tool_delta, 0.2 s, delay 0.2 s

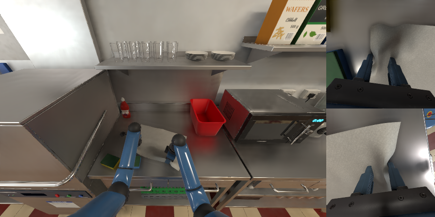R 36 698 404, -22 97 10, -36 2 -93, 36. L -207 699 489, -15 99 7, 35 -2 93, 37. Camera 714, 0 57 82, 100 0 0

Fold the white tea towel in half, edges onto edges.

R500490501500500500480 L500510501500501500480
